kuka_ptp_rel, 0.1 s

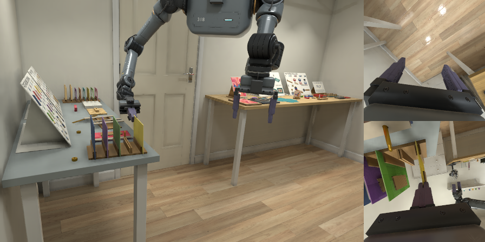R joints -15 48 -31 88 -3 25 29, 404 -265 114, 71 63 -31, -66 75 1, 1. L joints 26 -4 8 80 -27 -107 20, 565 234 227, 0 0 -100, 0 100 0, 94. Torso joints 698. Base. Camera 1318 237 397, -92 -28 -27, -31 95 6

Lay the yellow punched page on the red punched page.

R: PTP_REL {A1 -0.35, A2 0.33, A3 0.24, A4 0.69, A5 0.10, A6 -0.32, A7 0.19}
R: GRIP(0.0)
